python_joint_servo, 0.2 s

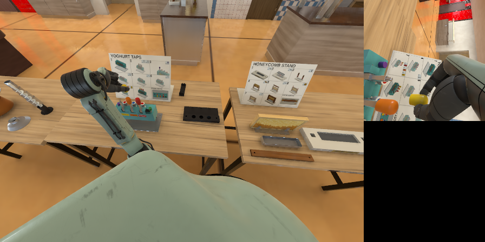R joints -98 43 118 -30 -106 -46, 131 614 275, 68 21 -71, -25 97 4, 9, tips 19 35 148, 21 72 150, 9 53 76, -13 52 67. Torso joints 496. Base. Head 53 55. Camera 73 58 665, 34 46 -82, 80 -60 0
arm.servo_j([-1.704, 0.745, 2.055, -0.530, -1.852, -0.794])
arm.gripper.move(0.009)
arm.move_thumb(0.019, 0.035, 0.148)
arm.move_index(0.021, 0.072, 0.150)
arm.move_middle(0.009, 0.053, 0.076)
arm.move_ring(-0.013, 0.052, 0.067)
torso.move(0.496)
base.move(0.000, 0.000, 0.000)
head.move(0.926, 0.960)

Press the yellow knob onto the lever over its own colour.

arm.servo_j([-1.784, 0.733, 2.052, -0.589, -1.856, -0.764])
arm.gripper.move(0.000)
arm.move_thumb(0.021, 0.053, 0.144)
arm.move_index(0.024, 0.055, 0.144)
arm.move_middle(0.009, 0.053, 0.075)
base.move(0.000, 0.000, 0.001)
head.move(0.924, 0.960)
